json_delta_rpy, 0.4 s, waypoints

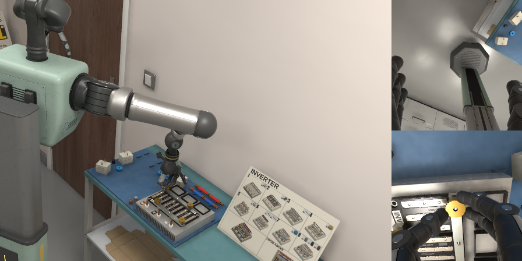R 368 -410 90, -1 -1 -100, 90 -43 -1, 18, tips 0 -19 144, 23 9 146, 0 17 146, -23 85 142. L 438 210 547, 0 0 -100, 0 -100 0, 126, tips 0 76 145, 23 -74 147, 0 -74 147, -23 -74 147. Base. Camera -1084 -878 1239, 84 22 -49, 33 -93 14

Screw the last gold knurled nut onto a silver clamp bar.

{"right": {"position": {"x": -0.4, "y": -0.9, "z": 0.2}, "rotation": {"roll": -0.1, "pitch": 0.1, "yaw": 0.0}, "grip": 0.25, "thumb": {"thumb_x": 0.0, "thumb_y": -8.2, "thumb_z": 0.0}, "index": {"index_x": 0.0, "index_y": 17.1, "index_z": 0.0}, "middle": {"middle_x": 0.0, "middle_y": 5.1, "middle_z": 0.0}, "ring": {"ring_x": 0.0, "ring_y": 12.6, "ring_z": -8.8}}, "left": {"position": {"x": 0.0, "y": -0.4, "z": 0.1}}, "base": {"forward": 0.1, "left": 0.1, "turn_left": 0.0}}
